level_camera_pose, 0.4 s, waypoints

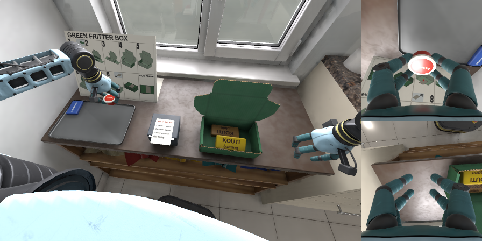R 404 447 178, 2 100 8, -98 0 19, 34, tips 18 -25 131, 19 25 131, -19 25 131, -19 -25 131. L -307 469 432, -1 98 18, -100 0 -8, 35, tips 19 26 130, 19 -25 130, -19 -25 130, -19 27 130. Base. Head 17 56. Camera 1320, 0 83 56, 100 0 0
R601612294502600508402500519034t500500500i500500500m500500500r500500500 L423617358499598518400500492035t500500500i500500500m500500500r500500500 B500500500 E500500

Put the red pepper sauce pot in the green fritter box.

R601612295502600508402500519034m500501500 L463615342501599517400500502021t499491498i500515496m500517495r500483495
